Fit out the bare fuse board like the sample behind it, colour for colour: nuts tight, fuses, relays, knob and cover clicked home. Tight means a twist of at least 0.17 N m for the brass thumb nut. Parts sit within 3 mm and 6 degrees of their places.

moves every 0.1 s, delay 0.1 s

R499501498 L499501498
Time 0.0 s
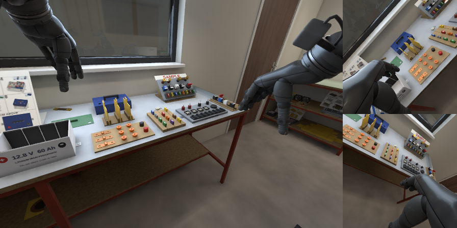C527 R559541329500600500470500596096t515488623i521606624m504606625r487607622l472604602e618551293 L442526340500600500529500404096t515512623i521394624m504394625r487393622l472396602e414537275 E483518

R499501499 L499502499
R499502499e499495500 Le502495499
Re502493496 Le501494497
Re504490493 L499501498e500492496
Re506488491 Le499491495
Re507486489 L499503498e498491495
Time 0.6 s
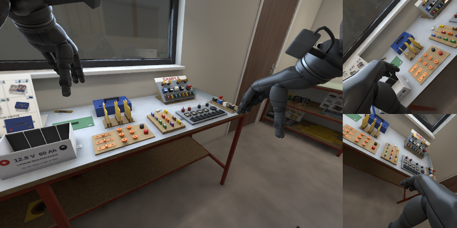C526 R558545331500600500470500596096t515488623i521606624m504606625r487607622l472604602e619553292 L441531342500600500529500404096t515512623i521394624m504394625r487393622l472396602e413540276 E483518

Re507486489 Le498490494
Re507484488 Le498489494
Re508482487 Le499487494
Re508483487 L500501498e499489494
Re507483488 Le499488494
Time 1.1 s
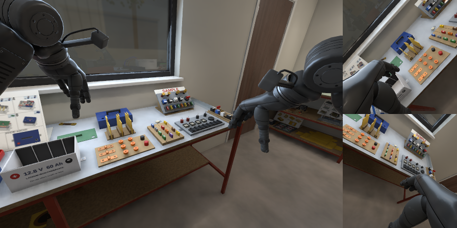C524 R556556338500600500470500595096t515488623i521606624m504606625r487607622l472604602e621557292 L439543349500600500529500404096t515512623i521394624m504394625r487393622l472396602e409548280 E483518

Re506481488 Le499487494
R500500499e506482489 Le498488494
Re504484492 L499501498e499489495
L499500498e500490497
R499500498e501492498 Le501492498
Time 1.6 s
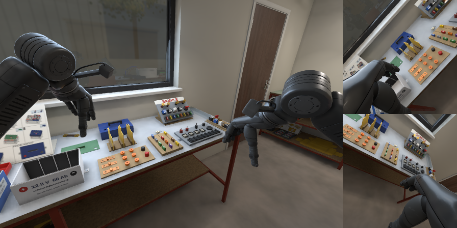C521 R554567343500600500470500595096t515488623i521606624m504606625r487607622l472604602e623562292 L437554354500600500530500404096t515512623i521394624m504394625r487393622l472396602e405556282 E483518

Re499495500
hold
hold
hold
hold
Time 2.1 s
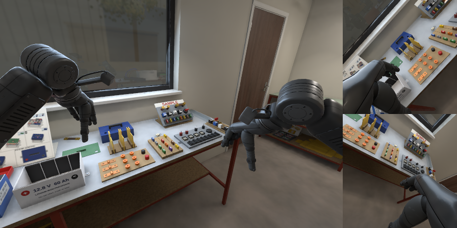C521 R554569343500600500470500595096t515488623i521606624m504606625r487607622l472604602e623563292 L437555355500600500529500404096t515512623i521394624m504394625r487393622l472396602e405557282 E483518

E501501
E513516
R499500499 E535543
E557571
E566583
E556570
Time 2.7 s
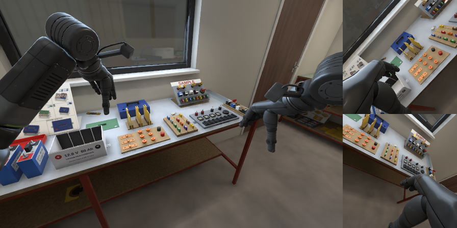C534 R574564333500600500488500599096t515488623i521606624m504606625r487607622l472604602e632558270 L461550365500600500512500401096t515512623i521394624m504394625r487393622l472396602e416552300 E493531

hold
hold
hold
hold
hold
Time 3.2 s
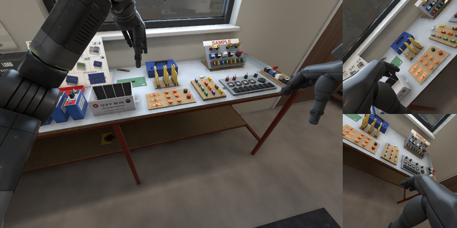C543 R586561325500600500500500600096t515488623i521606624m504606625r487607622l472604602e636555255 L477547370500600500499500400096t515512623i521394624m504394625r487393622l472396602e426549311 E500540

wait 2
B501500500
B505499499
B511497497
B519495495
B525494493
B531492492
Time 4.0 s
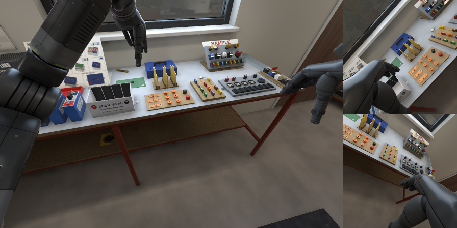C543 R586559325500600500500500600096t515488623i521606624m504606625r487607622l472604602e637554257 L478545370500600501499501400096t515512623i521394624m504394625r487393622l472396602e428548313 E500540

B537491490
B543489488
B548488486
B551486487
B555484484
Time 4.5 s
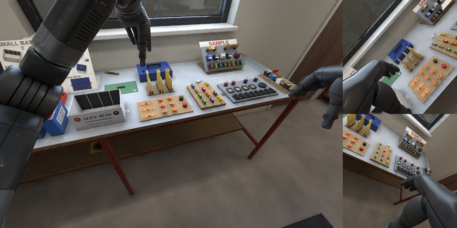C544 R590561318500600500500500600096t515488623i521606624m504606625r487607622l472604602e642554242 L482546364499600501499501400096t515512623i521394624m504394625r487393622l472396602e432546307 E500540

B560483484
B562485484
B564485483
L502498492 B566484481
R505501500 B567483481
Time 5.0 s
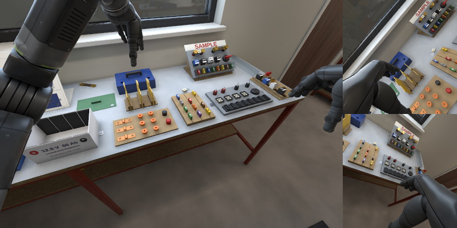C545 R586559314501600500500500600096t515488623i521606624m504606625r487607622l472604602e640552242 L476546361500600500501500400096t515512623i521394624m504394625r487393622l472396602e426546304 E500540

B567482482
L503500497 B567482482
B565483483
B564484483
B561485483
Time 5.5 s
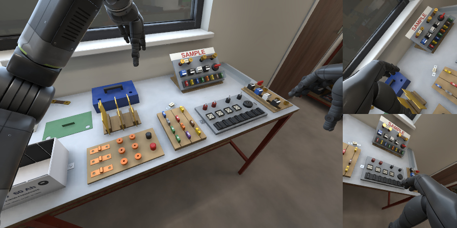C544 R588558318501600501500499600096t515488623i521606624m504606625r487607622l472604602e645553247 L480544363501600501500501400096t515512623i521394624m504394625r487393622l472396602e434545310 E500540

B559484483
B555484484
L493501504 B549485486
B545489488
B541492490
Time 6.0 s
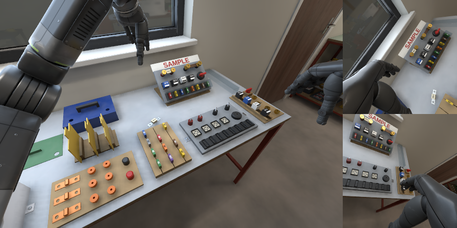C543 R585560324499600500500500600096t515488623i521606624m504606625r487607622l472604602e634552258 L477545369499600500500500400096t515512623i521394624m504394625r487393622l472396602e424546314 E500540

B535493491
B529493492
B523494493
B517495495
B510497498
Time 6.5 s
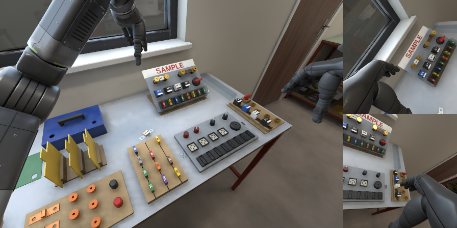C543 R586560324499600500500500600096t515488623i521606624m504606625r487607622l472604602e636552255 L478546369500600500499500400096t515512623i521394624m504394625r487393622l472396602e426546311 E500540

hold
hold
hold
hold
hold
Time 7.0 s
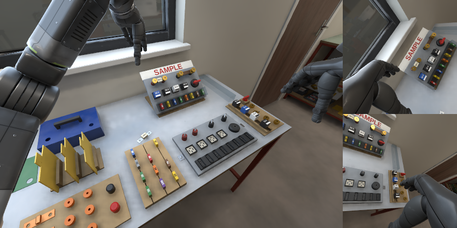C543 R586560324500600500500500600096t515488623i521606624m504606625r487607622l472604602e636553256 L477546370500600500500500400096t515512623i521394624m504394625r487393622l472396602e426546311 E500540

hold
hold
hold
hold
hold
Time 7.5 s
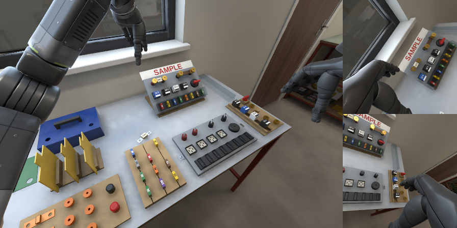C543 R586560325500600500500500600096t515488623i521606624m504606625r487607622l472604602e636552255 L477546370500600500499500400096t515512623i521394624m504394625r487393622l472396602e426546311 E500540

hold
hold
Li499500500m500510500r500504501
Li497500500m500534493r500524499l501512505
Li495500500m501555471r501558481l504543504
Li495500500m502549457r502560455l507563481
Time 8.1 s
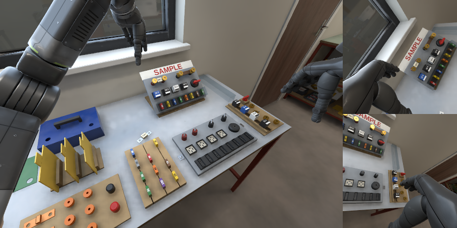C543 R586560325500600500500500600096t515488623i521606624m504606625r487607622l472604602e636553255 L477546370500600500499500400091t515512623i519394624m504418622r487410622l473403606e426546311 E500540

Lm502527461r503538450l506550456
Lm501508480r501511468l503522457
Lm501503492r501501489l500502476
Lm500500495l500499492
Lr500500498l500499497
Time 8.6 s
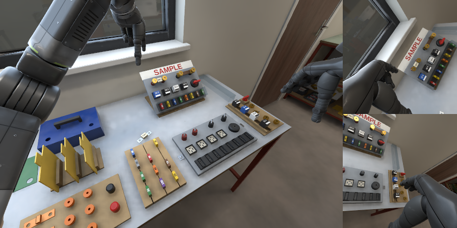C543 R586560325500600500500500600096t515488623i521606624m504606625r487607622l472604602e636553255 L477546370500600500500500400071t515512623i515395624m506457578r490461571l478462562e426546311 E500540

Lr500499495l501499498
Lr500499496
Lr500500498
Lr500500499
hold
L496500498t500496501i500509502
L486505496500500501500t500491502i500515502e485500496
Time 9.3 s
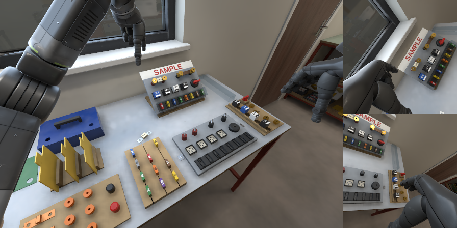C543 R586560325500600500500500600096t515488623i521606624m504606625r487607622l472604602e636553255 L477546370500600500499500400072t515512623i515395624m506456575r490460566l479461560e426546311 E500540

L474511494500500502500t500489501i500516497e469501490
L459517490500500503500t500488500i500512493e455502484
L451521488500501503500t500490496i500510485e452509481
L446525487500501503500t500490491i501510486
L446525489500501503500t500488483i501510490
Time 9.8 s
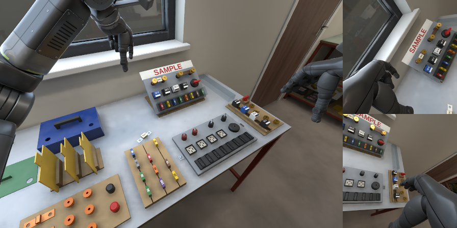C543 R586560324500600500500500600096t515488623i521606624m504606625r487607622l472604602e636552256 L461553366496600500499500400042t515495623i515419614m506456575r490460566l479461560e407549304 E500540

L446525489500500503500t500490485i501510496
L447525489500500504500t501489491i501503499
L448525489500500504500t501492498i500502500
L448525490500500504500t500495499i501507498m500500498r500500499l500500499
L448523489500501503500t500499499i500503500m500500499r499500500l500501500
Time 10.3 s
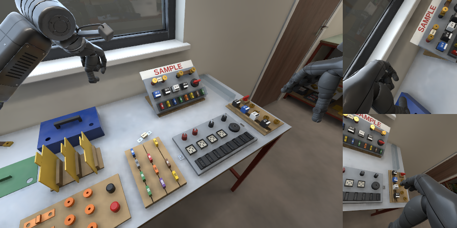C543 R586560325499600500500500600096t515488623i521606624m504606625r487607622l472604602e636552255 L436566362490599501498501400022t517479607i517428608m506456575r490460566l479461560e389559290 E500540

L447522488500501504500t500499499r500500501e469508464
L446521488500501504500t501498500m500500501r500500501e471506462
L445522489500500504500t500496499i500503499r500500499l500500499e475508463
L445523489500500503500t500501500i500499500r500500499l500499500
L445524489500500503500t500499500i500499500
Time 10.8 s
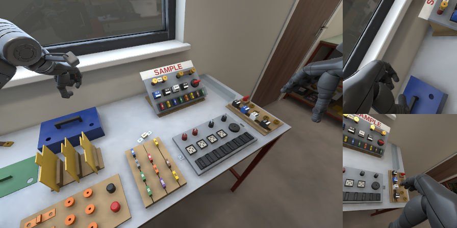C543 R586560325500600500500500600096t515488623i521606624m504606625r487607622l472604602e636553256 L410577357484599501497501400016t517475606i517432607m506456574r490460566l479461559e375564273 E500540

L445523488500500504500t500500501
L445524488500500504500
L446524489500501504500
L447525490500501504500
L446525490500500504500
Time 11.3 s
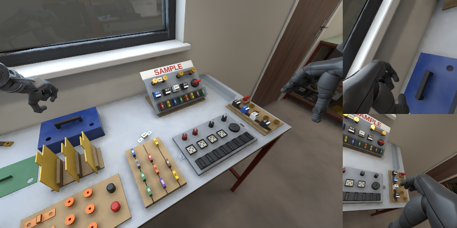C543 R586560325500600500500500600096t515488623i521606624m504606625r487607622l472604602e636553256 L384589352478597501496500400017t517475607i517431607m506456574r490460566l479461560e368563255 E500540

L446525491501500504500
L447525491501500504500
L449524490501501504500
L450525490500501504500
L448526489500500504500
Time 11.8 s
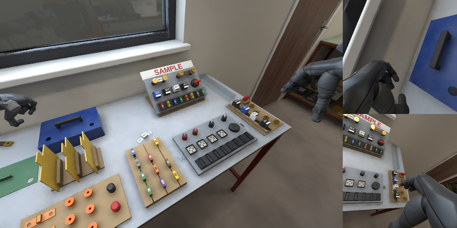C543 R586560325500600500500500600096t515488623i521606624m504606625r487607622l472604602e637553256 L358601347472596502496501400017t517475607i517431607m506456574r490460566l479460560e365561244 E500540

L448527489500500504500
L448525489501500504500
L449523489501500504500
L451522489500500504500
L454521491500501504500
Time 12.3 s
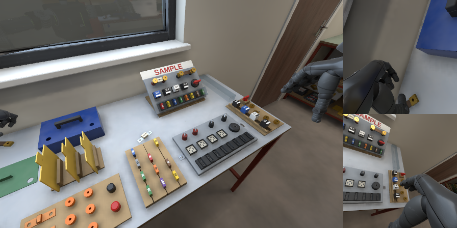C543 R586560325500600500500500600096t515488623i521606624m504606625r487607622l472604602e637553256 L333614342466594502495501400017t517475607i517431607m506456574r490460566l479460560e365561243 E500540

L462520494500501503500
L474518497
L485517498
L495514499
L499510498
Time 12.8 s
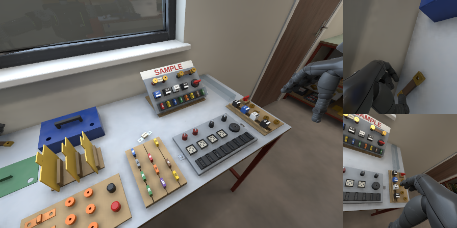C543 R586560325500600500500500600096t515488623i521606624m504606625r487607622l472604602e637553256 L318623340463593502494500400017t517475607i517431607m506456574r490460566l479460560e366566246 E500540

hold
hold
L501499500
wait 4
L502498501
hold
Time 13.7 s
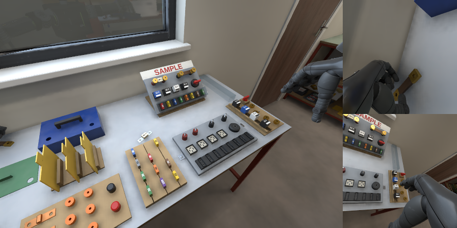C543 R586560325500600500500500600096t515488623i521606624m504606625r487607622l472604602e637553256 L318626339463593502495500400017t517475607i517431607m506456574r490460566l479460560e366566246 E500540

hold
L501498500
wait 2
L499500501500499500500
L497502503500498501500
L497503504
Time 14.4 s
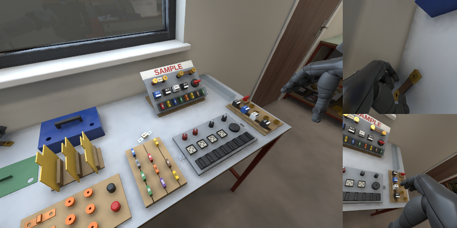C543 R586560325500600500500500600096t515488623i521606624m504606625r487607622l472604602e637553256 L318626340463593502496500400017t517475607i517431607m506456574r490460566l479460560e366566247 E500540

hold
hold
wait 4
L501501500
L501503499
L501505499
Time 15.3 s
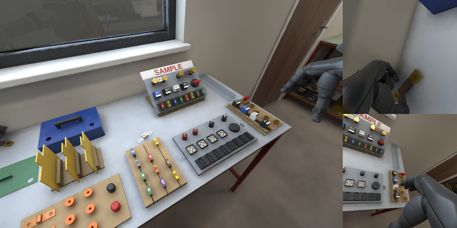C543 R586560325500600500500500600096t515488623i521606624m504606625r487607622l472604602e637553256 L317627341462593502496500400017t517475607i517431607m506456574r490460566l479460560e367567248 E500540

L500506500
L501506500
L501505500
L501505499e500498501
L501505499
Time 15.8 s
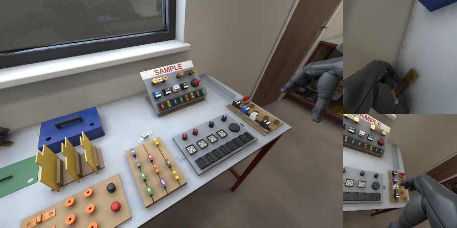C543 R586560325500600500500500600096t515488623i521606624m504606625r487607622l472604602e637552256 L318630340462593502496500400017t517475607i517431607m506456574r490460566l479460560e367568248 E500540

L501505500
L500505499
L501499500
Li500500501
Lt501501500
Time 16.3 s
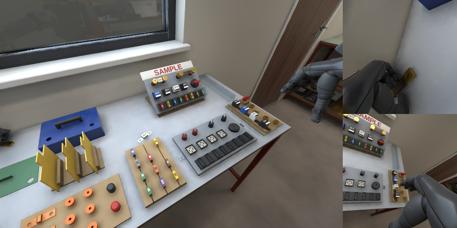C543 R586560325500600500500500600096t515488623i521606624m504606625r487607622l472604602e636553256 L317631340462593502496500400017t516475607i517430607m506456574r490460566l479460560e367568249 E500540

L500499500
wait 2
Lt500497500i500503500
Lt500495500i500505500
hold
Lt500497500i500505500
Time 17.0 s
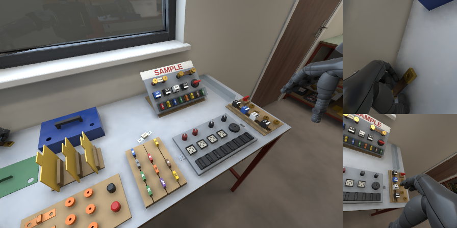C543 R586560325500600500500500600096t515488623i521606624m504606625r487607622l472604602e637553256 L317631340462593502496500400013t517473606i517434608m506456574r490460566l479460560e367568249 E500540

Lt500498500i500505500
Lt500498500
Lt500498500i500499500
Lt500497500
Lt500497500
Lt500499500i500500501
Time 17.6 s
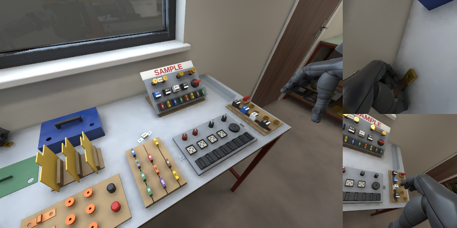C543 R586560325500600500500500600096t515488623i521606624m504606625r487607622l472604602e637553256 L317631340462593502496500400007t517468607i518436607m506456574r490460566l479460560e367568249 E500540

L501500500t500499499i500503500m500500499l500500499
Lt501498498i501505498m500500497r500500497l500500497
Ll501500497
Lt501497498m500500497r500500497
L501500500m500500497r500500497l501499498
Lt500498500i500502500m500500497l500500498
Lm500500497r500500497l500500498
Lt500497499i500503499m500500497r500499497l500500498
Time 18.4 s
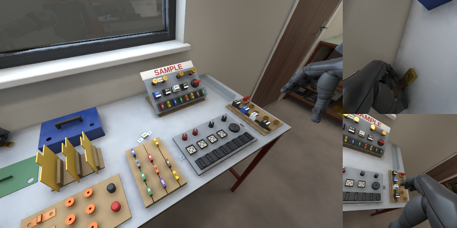C543 R586560325500600500500500600096t515488623i521606624m504606625r487607622l472604602e637553256 L318631340462593502496500400006t518468606i518438607m506456569r490460561l479460555e367568249 E500540

Lt500496498i500504499m500500497l500499498
Lt501495498i501505499m500500497r500499498l500499498
Lt501494498i501505498m500500497l500499498
Li501506498m500499498r500499498
L500501500t500493497l500499498
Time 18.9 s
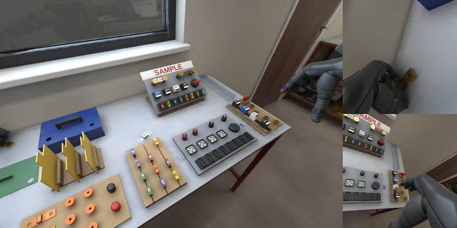C543 R586560325500600500500500600096t515488623i521606624m504606625r487607622l472604602e637553256 L318631340462593502496500400006t518468606i518438607m506455563r490459557l478459551e367568249 E500540

Li501507497m500499499r499499499
L500499500t500492497r499498499
L500498500
L500496500
L500494500t500495498i501505498
L501491500t500497499i500503499l500500501
L501490500m500500501r500500501l501501501
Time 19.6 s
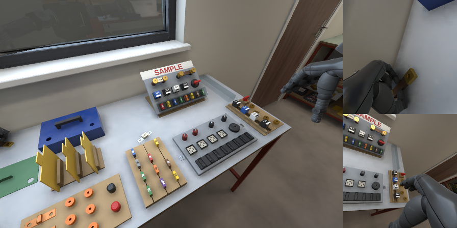C543 R586560325500600500500500600096t515488623i521606624m504606625r487607622l472604602e637553256 L318630340462593501496500400006t517467606i518438608m506455563r490457556l478458551e367567248 E500540

L500490500m500501502
L501485498r500501502l501501501
L504478494i501504498r500500501
L511470485t501496498i501505498m500500499r500500499
L519466473t500495497i501506497m500499499l500499499
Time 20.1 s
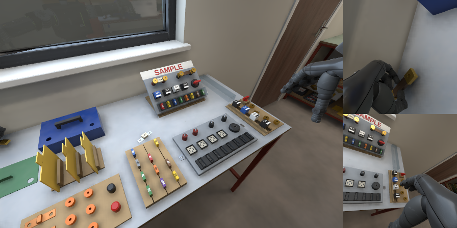C543 R586560325500600500500500600096t515488623i521606624m504606625r487607622l472604602e637553256 L318624339462593502496500400006t517467606i518438608m506456564r490458558l479459552e366563244 E500540

L520457470t500494497
L516447475500500499500t500493497i501507497
L513440484m500500499
L513441489t501492497i502508497
L525452495
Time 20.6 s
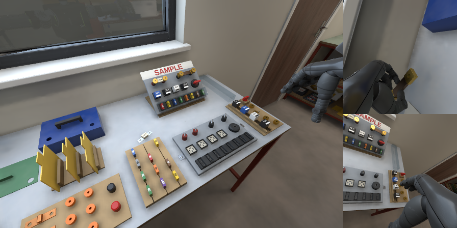C543 R586560325500600500500500600096t515488623i521606624m504606625r487607622l472604602e637553256 L326601328462593502496501400006t517467606i518438608m506455563r490457556l478458551e365550229 E500540

L542467500500499500500i501508496r500499499
L557483503
L563493503
L563498503
L563499503
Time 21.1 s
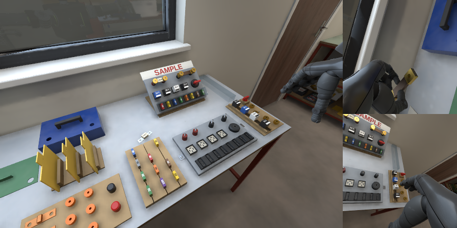C543 R586560325500600500500500600096t515488623i521606624m504606625r487607622l472604602e637553256 L348590328462592502497501400006t518467607i518439608m506455563r490457556l478458551e365546225 E500540

L563498504499500499500
L563497505
L564496507
L564498508500499500500
L564500508
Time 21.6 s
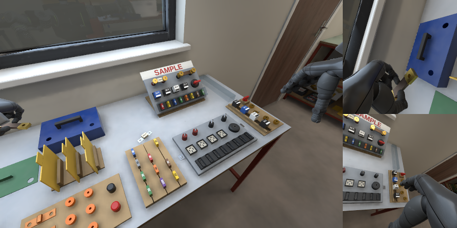C543 R586560325500600500500500600096t515488623i521606624m504606625r487607622l472604602e637553256 L378589330462593501497500400006t518467607i518439608m506455563r490457556l478458551e365554236 E500540

L562501508e506533549
L563500506e511531553
L564499504e517528558
L565499504
L562499505
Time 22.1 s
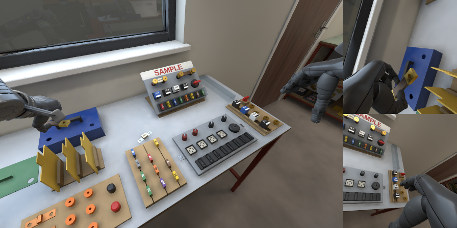C543 R586560325500600500500500600096t515488623i521606624m504606625r487607622l472604602e636553256 L408589332462593501498501400006t518467607i518439608m506455563r490457556l478458551e371569261 E500540

L561498506499499499500e533512560
L562499505e534497556
L563499504e535485553
L564500503e538478550
L562499502e541473546
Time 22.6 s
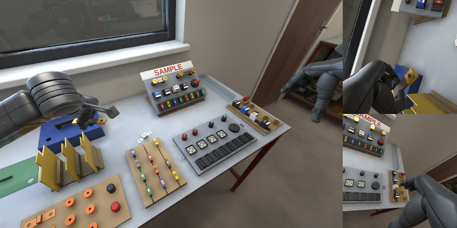C543 R586560325500600500500500600096t515488623i521606624m504606625r487607622l472604602e636553256 L439589335463593500499500400006t518467607i518439608m506455563r490457556l478458551e387568288 E500540

L561498502e545468542
L560498502e547464537
L559498504e550463532
L551502504e545469524
L538508504e536479516
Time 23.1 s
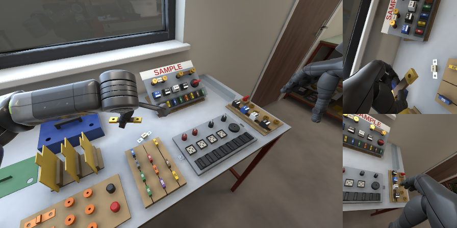C543 R586560325500600500500500600096t515488623i521606624m504606625r487607622l472604602e636553255 L468589337462593500499500400006t518467607i518439608m506455563r490457556l478458551e409552305 E500540

L521514502500499499500e521486508
L508519501e510491503
L501518500e502492500
L499514501e502496500
L499508500e502497500
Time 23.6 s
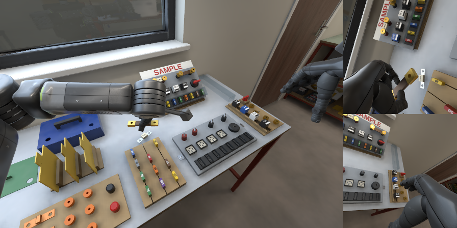C543 R586560325500600500500500600096t515488623i521606624m504606625r487607622l472604602e636553256 L476597338463593500500500400006t518467607i518439608m506455563r490457556l478458551e415547307 E500540

Le501499500
hold
hold
hold
hold
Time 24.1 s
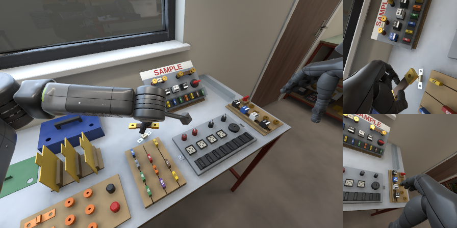C543 R586560325500600500500500600096t515488623i521606624m504606625r487607622l472604602e636553256 L476599338463593500500500400006t518467607i518439608m506455563r490457556l478458551e415547307 E500540

hold
L498499499
hold
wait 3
Ri499500500m500493500r500499500
Ri497500500m500467494r500480501l501492504
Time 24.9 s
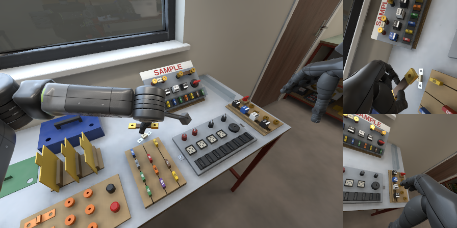C543 R586560325500600500500500600096t515488623i521606624m504605625r487606622l472604602e636553256 L475599338463593500500500400006t518467607i518439608m506455563r490457556l478458551e414547307 E500540

Ri495500500m501445473r501448487l503463506
Ri495500500m502449457r502437457l507439486 L498498499
Rm502472461r502458447l506446460
Rm501491478r502486461l505473456
Rm500497491r501499487l501496474
